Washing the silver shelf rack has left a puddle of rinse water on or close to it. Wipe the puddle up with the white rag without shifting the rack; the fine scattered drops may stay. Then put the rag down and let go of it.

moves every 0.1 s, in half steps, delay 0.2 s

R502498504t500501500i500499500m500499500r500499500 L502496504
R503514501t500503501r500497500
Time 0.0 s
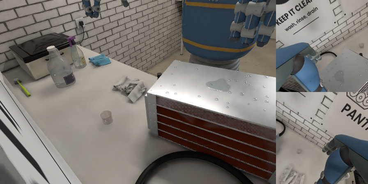C537 R465536461500600500430500429154t526483696i537667699m507668700r478668694e542401552 L574537368501600500568499573153t526517696i537333698m507332700r478331694e658400449

R507540496500498500500t500514504i500491503m500493501r500493500
R511574490500496500500t500506501i500494501m500495500r500495500
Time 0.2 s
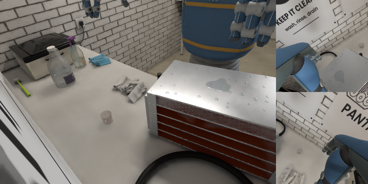C537 R465536461500600500430500429154t526484697i537666699m507667700r478668694e542401552 L574537368501600500568499573153t526517696i537333698m507332700r478331694e658400449

R515602486500494500500t500503500i500494500m500495499r500495500
R516618483500492500500t500501499m500496500r500495500
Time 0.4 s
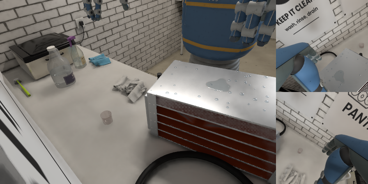C537 R465541461500600500430500428146t526491699i537662700m507663700r478663694e541402550 L574537369501600500568499573153t526517696i537333698m507332700r478331694e658400449

R519624484498492501500t500504499m500494500r500494500
R519622484498492501500t500504500i500498499m500489500r500495500
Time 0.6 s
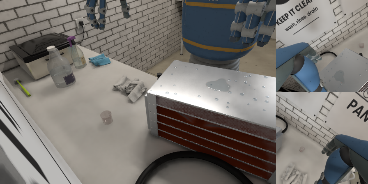C537 R467551459500600500432500427141t526492698i537657701m507661699r478660694e536404546 L574537368501600500568499573153t526517696i537333698m507332700r478331694e658400449

R521622485498492501500t500505500i500494500m500495500r500494500 L502496504
R520620483498492501500t500506500i500487500m500495500r500490500
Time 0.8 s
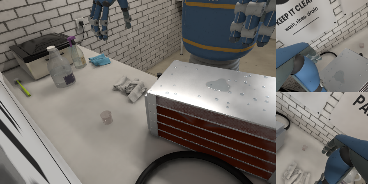C537 R468563457500600500434500425136t527495698i537658699m507657700r478656694e529408539 L574537368501600500568499573153t526517696i537333698m507332700r478331694e658400449

R520622483497492499500t500506500i500494500m500494500r500494500
R520622483497492499500t500511500i500489500m500488500r500490500
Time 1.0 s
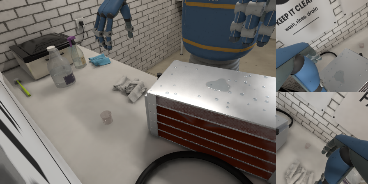C537 R470574455500600500436500423129t527498698i537652700m507652700r478653694e523413533 L574537368501600500568499573153t526517696i537333698m507332700r478331694e658400449

R520620486498494501500t500505500i500493500m500489500r500494500
R520620486498494501500t500511500i500489500m500489500r500489500
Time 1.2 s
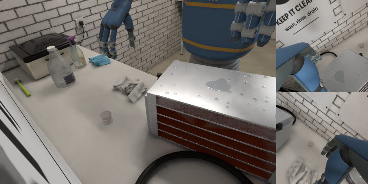C537 R472586453500600500438500422119t527502698i537647700m507647699r478647694e516420526 L574537368501600500568499573153t526517696i537333698m507332700r478331694e658400449

R520618486498492501500t500505500i500494500m500495500r500495500
R518606486t500509500i500494500m500495500r500495500
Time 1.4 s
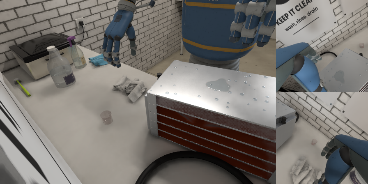C537 R473598452500600500440500420106t527507698i537640700m507639700r478642694e511428520 L574537368501600500568499573153t526517696i537333698m507332700r478331694e658400449

R513582491498494501500t500503500i500496500m500496500r500496500
R508550494t500503500
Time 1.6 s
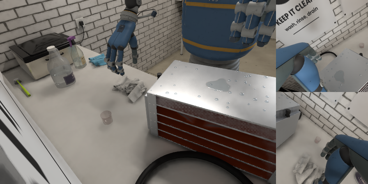C537 R475609450500600501442501419097t527513698i537635700m507636700r478637694e506437513 L574537368501600500568499573153t526517696i537333698m507332700r478331694e658400449

Rt500502500i500498500m500499500
Rt500509500i500495500m500498500
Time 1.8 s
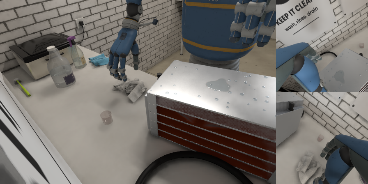C537 R476617449500600501443501418091t527516698i537632700m507633700r478634694e503444509 L574537368501600500568499573153t526517696i537333698m507332700r478331694e658400449

R501498502t500502500i500499500m500499500
R501498502t500499500i500502500m499500500
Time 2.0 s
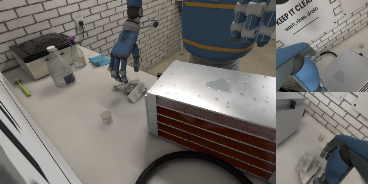C537 R476618449500600500443500418089t527517698i537631700m507632700r478633694e502447507 L574537368501600501568499573153t526517696i537333698m507332700r478331694e658400449

Ri500503500m500501500
hold
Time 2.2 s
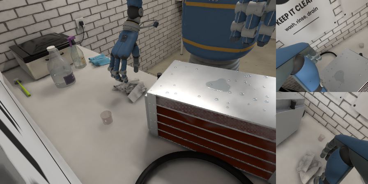C537 R477618449500600500443500418084t527520698i537629700m507631700r478633694e502447507 L574537368501600501568499573153t526517696i537333698m507332700r478331694e658400449

R499496503
R500494504
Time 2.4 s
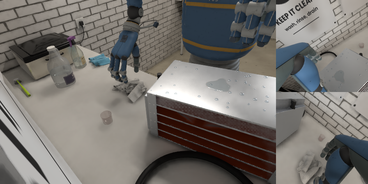C537 R477618448500600500443500418087t526518698i537632700m507632700r478633694e502447507 L574537368501600501568499573153t526517696i537333698m507332700r478331694e658400449

R500494504
hold
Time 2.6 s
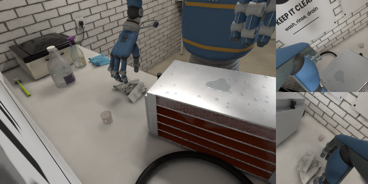C537 R476618448500600500443500418088t526518698i537632700m507632700r478633694e502447507 L574537368501600501568499573153t526517696i537333698m507332700r478331694e658400449

hold
R499502503
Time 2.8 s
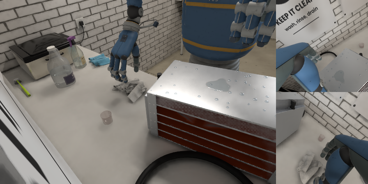C537 R476618449500600500443500418088t526518698i537632700m507632700r478633694e502446507 L574537368501600501568499573153t526517696i537333698m507332700r478331694e658400449

R499524503
R499548503
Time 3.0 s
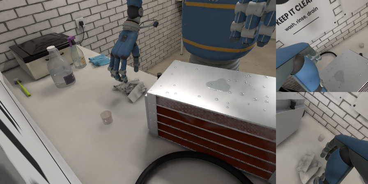C537 R476618449500600500443500418088t526518698i537632700m507632700r478633694e502446508 L574537368501600501568499573153t526517696i537333698m507332700r478331694e658400449

R501564502
R501566502
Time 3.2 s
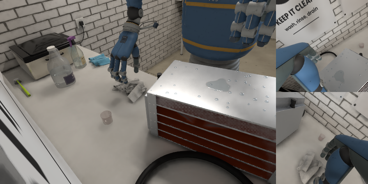C537 R476621449500600500443500418088t526518698i537632700m507632700r478633694e501448507 L574537368501600501568499573153t526517696i537333698m507332700r478331694e658400449

R501558502
R501548502
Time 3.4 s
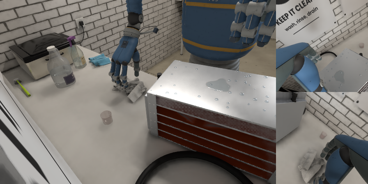C537 R476627449500600500444500417088t526518698i537632700m507632700r478633694e499453505 L574537368501600500568499573153t526517696i537333698m507332700r478331694e658400449

R502528504
R500512504
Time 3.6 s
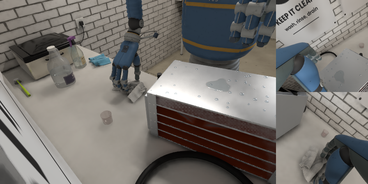C537 R476633448500600500444500417088t526518698i537632700m507632700r478633694e497459502 L574537368501600501568499573153t526517696i537333698m507332700r478331694e658400449

hold
Rt500504500i500496500m500496500r500496500
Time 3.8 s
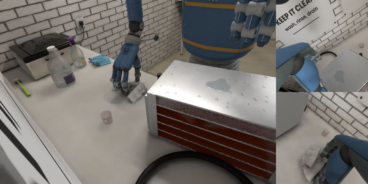C537 R476635448500600499444499417088t526518698i537632699m507632700r478633694e496462501 L574537368501600501568499573153t526517696i537333698m507332700r478331694e658400449

Rt500512500i500488500m500488500r500488500
Rt500512500i500488500m500488500r500488500
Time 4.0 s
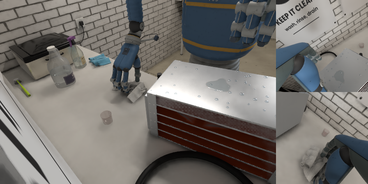C537 R476635448500600499444499417088t526518698i537632699m507632700r478633694e496462501 L574537368501600501568499573153t526517696i537333698m507332700r478331694e658400449

Rt500511500i500488500m500488500r500488500
Rt500503500i500501500m500488500r500488500
